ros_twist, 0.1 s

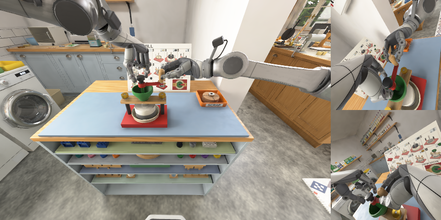R 555 16 220, -22 92 -32, 97 24 0, 17, tips 15 30 134, 26 63 135, 7 63 135, -12 46 60. L 533 100 220, -1 0 -100, -80 60 1, 24, tips 14 -23 134, 16 -79 136, 7 -47 80, -11 -43 71. Camera 140 1 382, 77 1 -63, 2 -100 0

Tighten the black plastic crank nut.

right_twist: {linear: {x: 0.000, y: 0.000, z: 0.000}, angular: {x: 0.00, y: 0.00, z: 0.00}}
right_gripper: {position: 0.002}
right_thumb: {thumb_x: 0.000, thumb_y: 0.000, thumb_z: 0.000}
right_index: {index_x: 0.000, index_y: 0.000, index_z: 0.000}
right_middle: {middle_x: 0.000, middle_y: 0.000, middle_z: 0.000}
right_ring: {ring_x: 0.000, ring_y: 0.000, ring_z: 0.000}
left_twist: {linear: {x: -0.005, y: 0.005, z: -0.003}, angular: {x: -0.01, y: -0.01, z: 1.63}}
left_gripper: {position: 0.023}
left_thumb: {thumb_x: 0.000, thumb_y: 0.000, thumb_z: 0.000}
left_index: {index_x: 0.000, index_y: 0.000, index_z: 0.000}
left_middle: {middle_x: 0.000, middle_y: 0.000, middle_z: 0.000}
left_ring: {ring_x: 0.000, ring_y: 0.000, ring_z: 0.000}
